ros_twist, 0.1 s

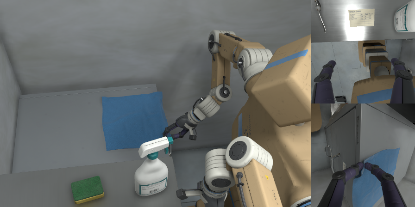R 272 -337 732, 62 0 -79, 79 0 62, 0, tips 0 -7 147, 0 10 148. L 272 148 1108, 0 0 -100, 0 -100 0, 126, tips 0 75 146, 0 -74 147. Camera 489 524 2074, -11 -61 -78, -99 14 3

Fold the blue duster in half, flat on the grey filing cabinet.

right_twist: {linear: {x: -0.008, y: 0.000, z: -0.005}, angular: {x: 0.00, y: 0.00, z: 0.00}}
right_gripper: {position: 0.000}
right_thumb: {thumb_x: 0.000, thumb_y: 0.019, thumb_z: -0.010}
right_index: {index_x: 0.000, index_y: -0.030, index_z: -0.019}
left_twist: {linear: {x: 0.000, y: 0.000, z: 0.000}, angular: {x: 0.00, y: 0.00, z: 0.00}}
left_gripper: {position: 0.126}
left_thumb: {thumb_x: 0.000, thumb_y: 0.000, thumb_z: 0.000}
left_index: {index_x: 0.000, index_y: 0.000, index_z: 0.000}
